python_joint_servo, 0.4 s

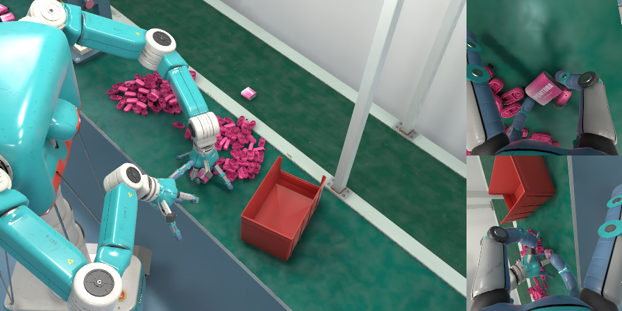R joints 63 50 -75 132 27 -75 -64, 443 -108 177, 65 27 -71, -75 36 -56, 30, tips 0 -22 111, 96 0 108, 0 22 111, -96 0 108. L joints 62 26 -71 78 -113 80 -60, 470 101 18, -1 0 -100, -54 -84 1, 46, tips 0 29 123, 96 0 108, 0 -30 123, -95 0 110. Torso joints 449. Camera 539 -938 1376, 1 64 -77, 100 2 3
right.servo_j([1.101, 0.878, -1.306, 2.297, 0.464, -1.300, -1.112])
right.gripper.move(0.030)
right.move_thumb(0.000, -0.022, 0.111)
right.move_index(0.096, 0.000, 0.108)
right.move_middle(0.000, 0.022, 0.111)
right.move_ring(-0.096, 0.000, 0.108)
left.servo_j([1.073, 0.453, -1.244, 1.364, -1.979, 1.405, -1.044])
left.gripper.move(0.046)
left.move_thumb(0.000, 0.029, 0.123)
left.move_index(0.096, 0.000, 0.108)
left.move_middle(0.000, -0.030, 0.123)
left.move_ring(-0.095, 0.000, 0.110)
torso.move(0.449)

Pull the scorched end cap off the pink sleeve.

right.move_index(0.096, 0.000, 0.109)
left.servo_j([1.071, 0.450, -1.246, 1.357, -1.982, 1.400, -1.047])
left.gripper.move(0.038)
left.move_thumb(0.000, 0.025, 0.123)
left.move_index(0.097, 0.000, 0.108)
left.move_middle(0.000, -0.026, 0.123)
left.move_ring(-0.097, 0.000, 0.108)
